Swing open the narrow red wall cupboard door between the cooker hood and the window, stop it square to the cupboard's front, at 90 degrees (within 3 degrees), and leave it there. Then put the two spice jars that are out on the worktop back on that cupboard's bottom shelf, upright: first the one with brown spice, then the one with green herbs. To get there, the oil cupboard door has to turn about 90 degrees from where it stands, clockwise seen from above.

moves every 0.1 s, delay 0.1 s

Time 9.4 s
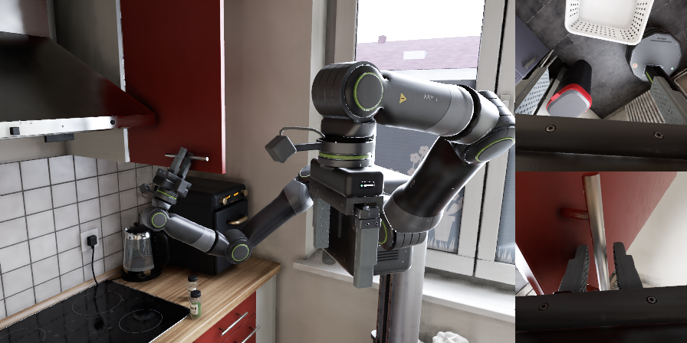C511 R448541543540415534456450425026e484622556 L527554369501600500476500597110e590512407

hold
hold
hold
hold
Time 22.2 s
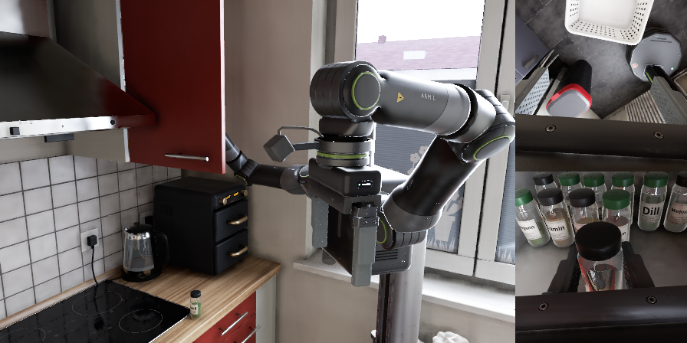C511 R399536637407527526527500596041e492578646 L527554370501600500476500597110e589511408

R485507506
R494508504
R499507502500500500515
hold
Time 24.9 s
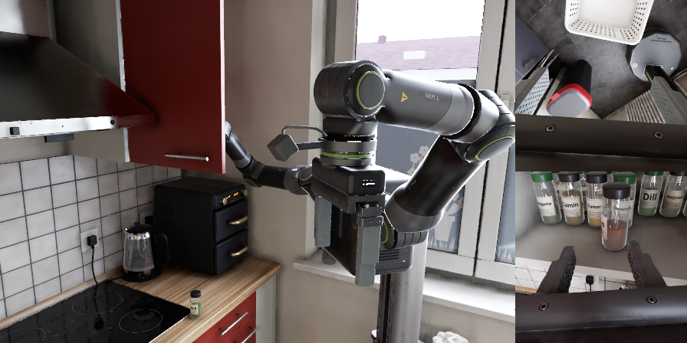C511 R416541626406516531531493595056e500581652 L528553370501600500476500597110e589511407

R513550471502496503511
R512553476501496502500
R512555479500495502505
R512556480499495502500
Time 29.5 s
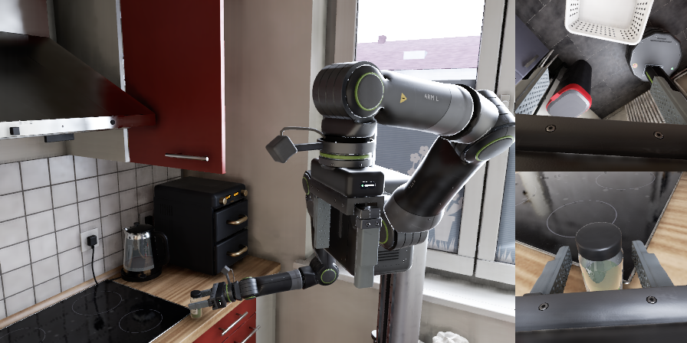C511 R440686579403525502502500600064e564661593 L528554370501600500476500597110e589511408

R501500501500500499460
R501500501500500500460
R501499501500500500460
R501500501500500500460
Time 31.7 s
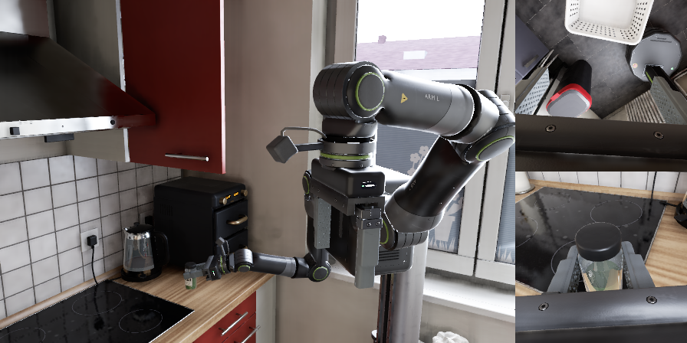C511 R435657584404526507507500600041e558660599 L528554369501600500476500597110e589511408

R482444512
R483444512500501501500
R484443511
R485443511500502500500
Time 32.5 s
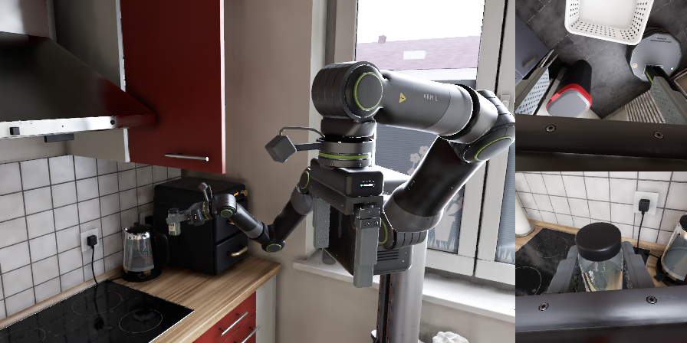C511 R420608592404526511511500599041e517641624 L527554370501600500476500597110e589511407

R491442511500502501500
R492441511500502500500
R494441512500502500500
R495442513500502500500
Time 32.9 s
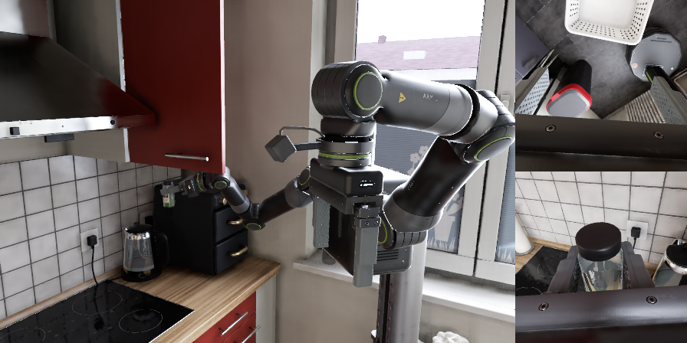C511 R415582597404526513514500599041e499621632 L527553370501600500476500597110e589512407

R495443515500502501500
R495443517500502501500
R494444520500502500500
R493446521500502500500
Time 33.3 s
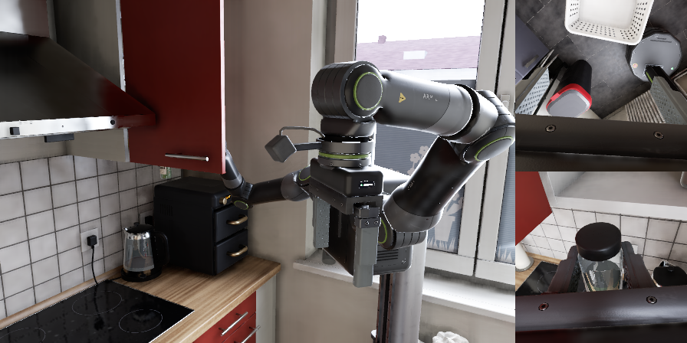C511 R412557603405526516517500599041e490600636 L527554370501600500476500597110e589512407

R493453522
R493461521500501501500
R494473516
R496483511
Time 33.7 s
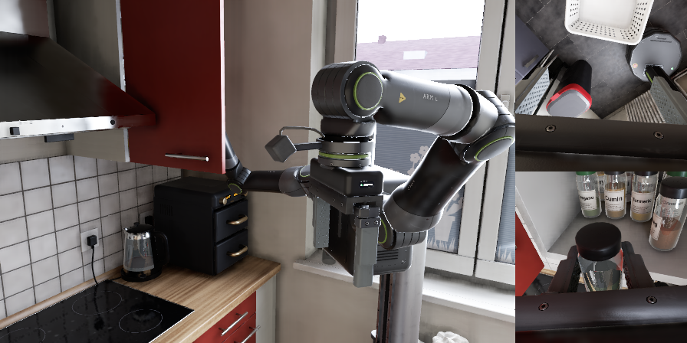C511 R409540611405527518518500598041e485584637 L527554370501600500476500597110e589512407

R499492506
R501497502
hold
hold
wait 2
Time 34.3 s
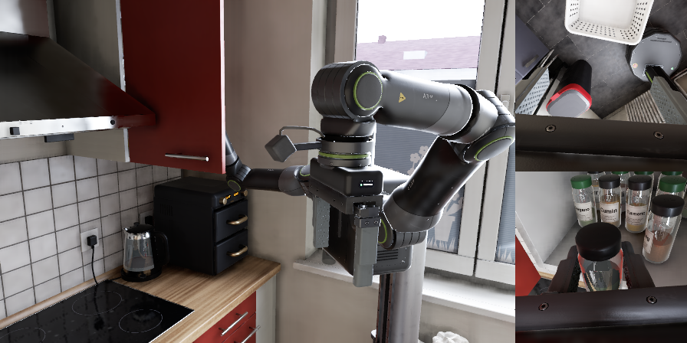C511 R407536614405526518519500598041e485581637 L527553370501600500476500597110e589512407

R503499500
R503499499
hold
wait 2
R492499503
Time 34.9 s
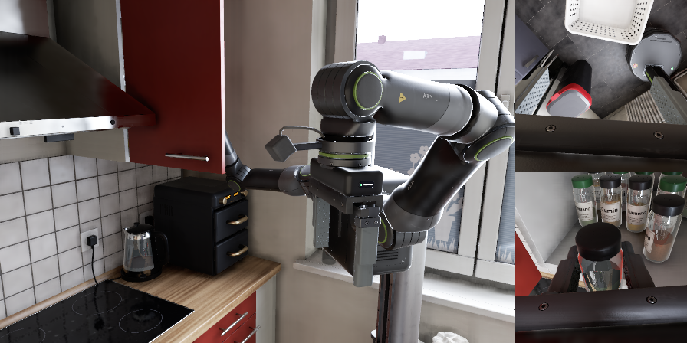C511 R408536614405526518519500598041e485582637 L527553370501600500476500597110e589512407

R481499506
R468500508
R460499509
R460499508
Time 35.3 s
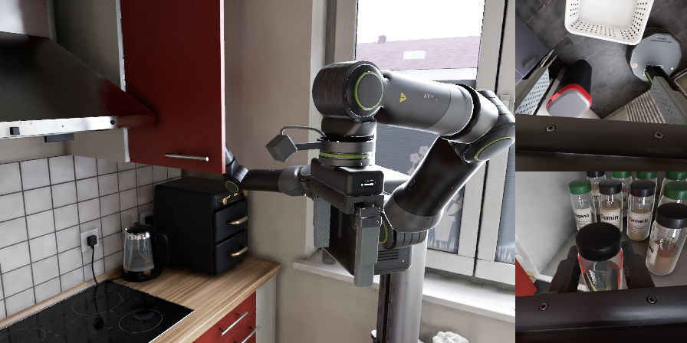C511 R401536615405526518519500598041e481582632 L528553370501600500476500597110e589512407

R466500507
R475504506
R484507505
R493507504
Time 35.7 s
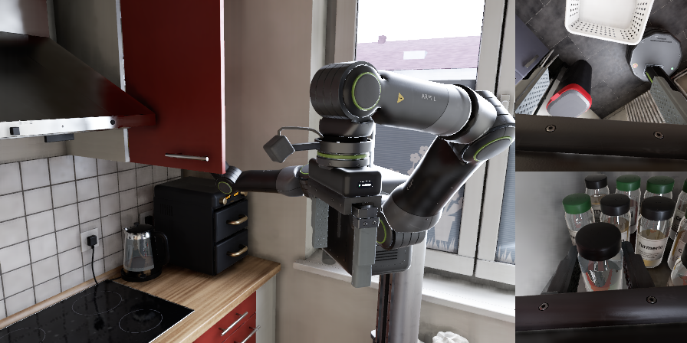C511 R383537618405526518519500598041e476581624 L527554370501600500476500597110e590512407

R499507502500501500515
hold
R501501500500500500500
hold
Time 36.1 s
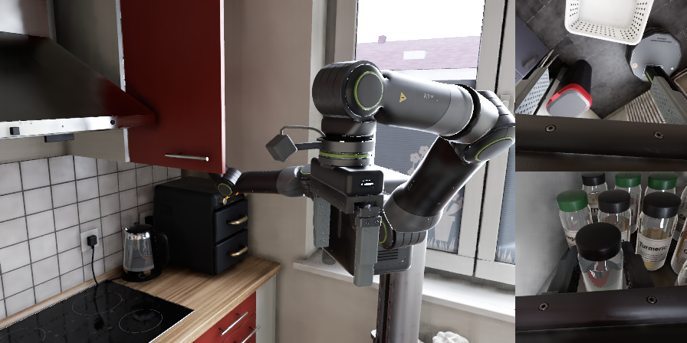C511 R380540619405526519519500598041e475583623 L527553370501600500476500597110e590512407

hold
R502500501
hold
hold
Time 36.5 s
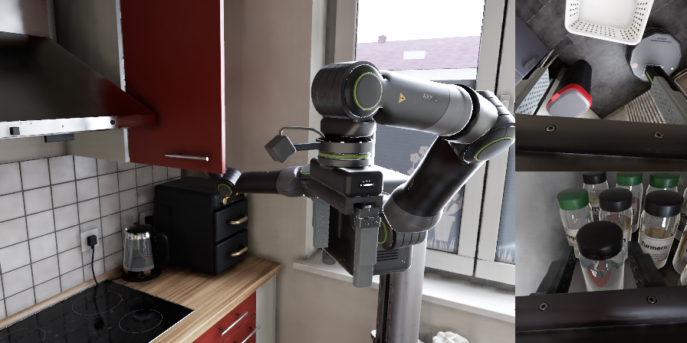C511 R380540619405526519519500598056e475583623 L527554370501600500476500597110e589512407

R502499501
hold
hold
R509497499
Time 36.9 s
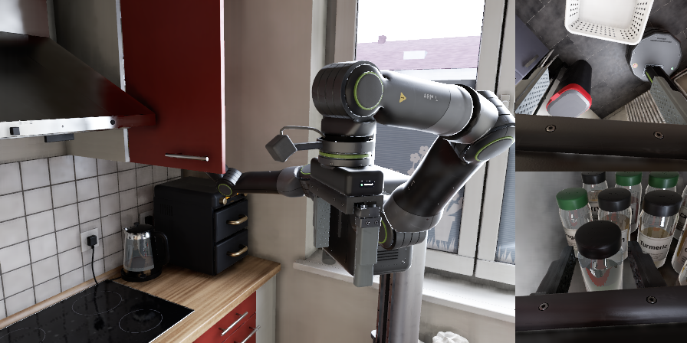C511 R380540619405526519519500598056e476583623 L527553370501600500476500597110e590512407

R518495497
R529492496
R538489495500500500540
R543487494500500500540
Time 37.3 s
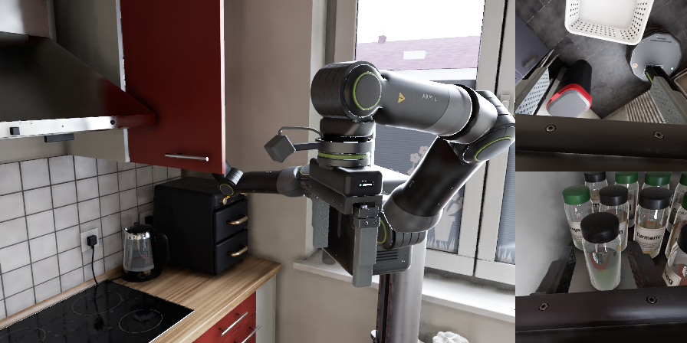C511 R389538617405526519519500598056e477583627 L527553370501600500476500597110e590512407

R543488493500500500540
R539489493500500500540
R534491494500500499540
R525493496499500499534
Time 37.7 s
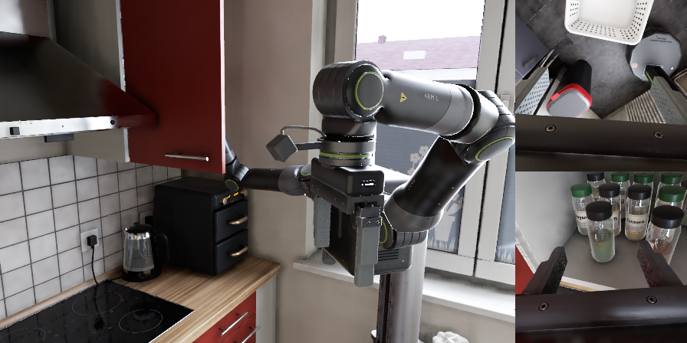C511 R407533614405525519519500598083e482581634 L528553370501600500476500597110e589512407

R516495497
R509498499
R504499501
hold
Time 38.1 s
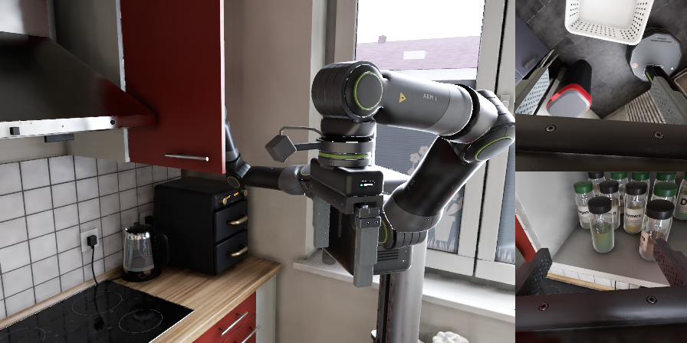C511 R412531613405526519519500598110e484578637 L527554370501600500476500597110e589511407

hold
hold
hold
hold
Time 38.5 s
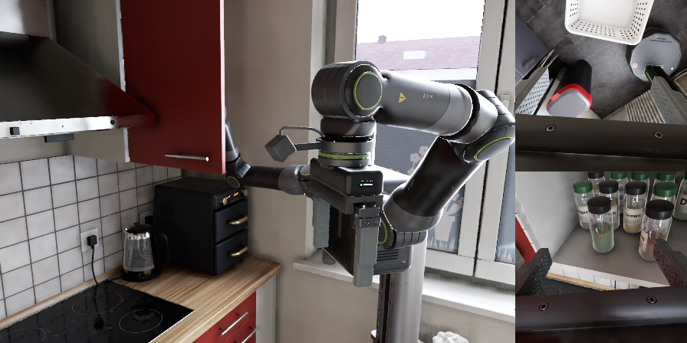C511 R412531613405526519519500598110e484578637 L527553370501600500476500597110e589512407

hold
hold
hold
hold
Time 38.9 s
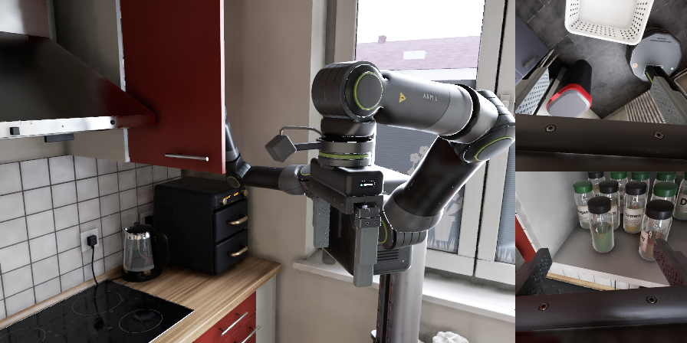C511 R412531613405526519519500598110e484578637 L527553370501600500476500597110e589512407

done
